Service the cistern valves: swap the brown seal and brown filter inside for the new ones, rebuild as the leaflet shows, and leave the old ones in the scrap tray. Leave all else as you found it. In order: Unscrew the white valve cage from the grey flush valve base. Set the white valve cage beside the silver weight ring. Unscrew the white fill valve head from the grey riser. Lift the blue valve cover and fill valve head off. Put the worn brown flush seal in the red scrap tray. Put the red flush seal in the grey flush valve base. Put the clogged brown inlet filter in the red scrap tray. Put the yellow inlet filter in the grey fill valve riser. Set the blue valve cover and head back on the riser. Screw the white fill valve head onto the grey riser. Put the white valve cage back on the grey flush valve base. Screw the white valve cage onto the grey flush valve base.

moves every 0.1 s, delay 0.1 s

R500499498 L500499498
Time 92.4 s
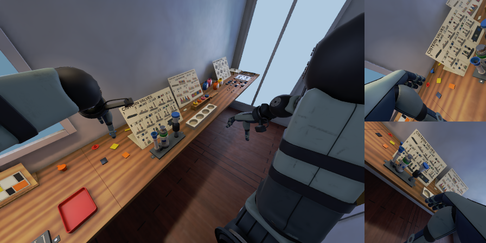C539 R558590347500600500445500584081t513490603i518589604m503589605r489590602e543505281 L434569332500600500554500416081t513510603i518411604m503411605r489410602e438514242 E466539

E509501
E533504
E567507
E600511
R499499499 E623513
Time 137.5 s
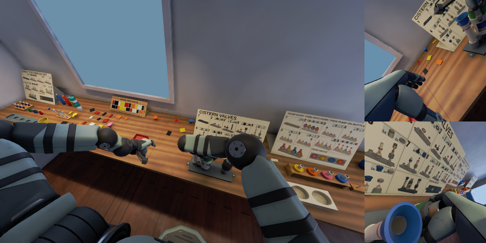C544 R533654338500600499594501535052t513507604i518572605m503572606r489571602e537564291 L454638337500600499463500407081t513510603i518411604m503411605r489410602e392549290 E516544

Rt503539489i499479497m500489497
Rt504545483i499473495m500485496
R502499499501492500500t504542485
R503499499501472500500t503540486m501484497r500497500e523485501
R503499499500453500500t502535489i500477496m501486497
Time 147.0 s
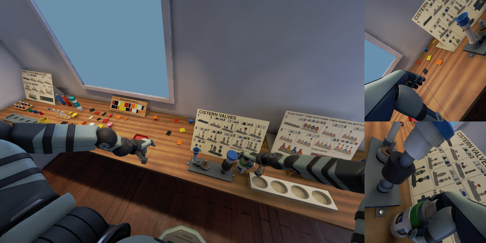C544 R587664334500600499460501592048t513509605i518571606m503569606r490561602e602560268 L454638337500600499463500407081t513510603i518411604m503411605r489410602e391549290 E516544

Rt500507500i500496500m500497500
R500500499t500499500i500501500m500501500r500501500
hold
Ri500501500m500501500r500502500
Rt500499500i500501500m500501500
Rt500498500i500503500m500503500r500503500
Rt500493500i500506500m500506500r500508500
Rt500492500i499509500m500509500r500514500
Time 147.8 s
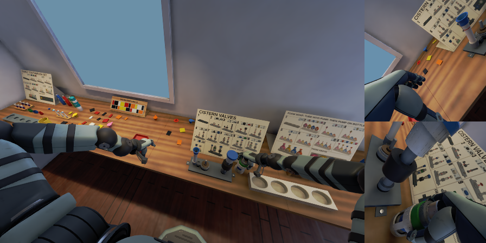C544 R587665335500600499460500592054t513506605i518573606m503571606r489563602e602562269 L454638337500600499463500407081t513510603i518411604m503411605r489410602e391549290 E516544

Rt500491500i499510500m500510500r500518500
Ri499506500r500513500
R499499499i500501500
Ri500498500
hold
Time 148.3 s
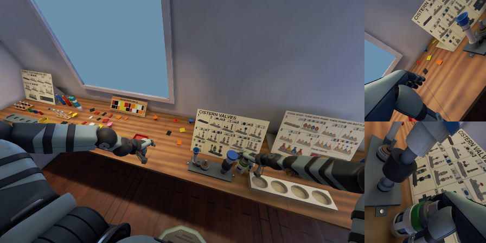C544 R587665335500600499460500592075t513495605i517584606m503583606r489583602e602562269 L454638337500600499463500407081t513510603i518411604m503411605r489410602e391549290 E516544

Rt500501500
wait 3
R500498499
R500490499
R500480499
R501470499
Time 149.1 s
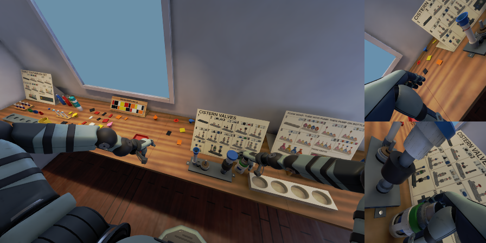C544 R587662335500600500460500592074t513496605i517583606m503583606r489583602e602561268 L454638337500600499463500407081t513510603i518411604m503411605r489410602e391549290 E516544

R501464498
R500463499501502500500
R500466499500505500500t500501500i500499500m501500500r500498500
R500470500500510500500i500498500m501501500r500497500
R500472500500515500500t500512501i500495501m500498500
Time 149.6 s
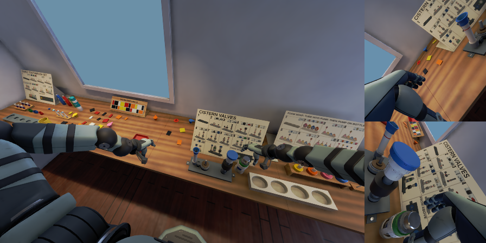C544 R587645335500600500465500594073t513497605i517582606m503583606r489582602e602548263 L454638337500600499463500407081t513510603i518411604m503411605r489410602e391549290 E516544

R497474499500518500500t500501500i500500499m500500499r500499500
R494476497500519500500t500500499i500499500m500497500
R491478496500519500500t500512500i500493500m500496500
R489481496500519500500t500498500i500499500m500499500e488485500
R489487497500519500500i500501500m500499500e486488505
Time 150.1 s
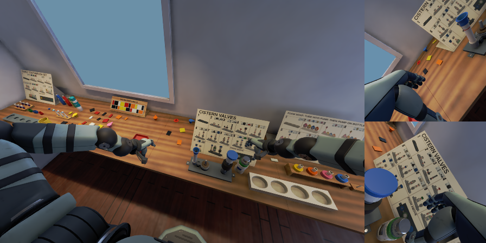C544 R585632334500600500498500600060t513506605i517576606m503580606r489580602e599536259 L454638337500600499463500407081t513510603i518411604m503411605r489410602e391549290 E516544

R490491498500520500500e483490509
R490493498500520500500e481491511
R490494497500519500500
R490495496499519500500
R489496496500519500500
